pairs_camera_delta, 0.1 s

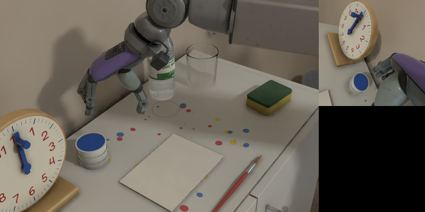R -84 3 814, 5 78 63, -100 1 7, 80, tips 15 0 122, 21 94 122, 4 95 123, -13 96 120, -28 95 102. Camera 618, -5 -81 -59

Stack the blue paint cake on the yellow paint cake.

done
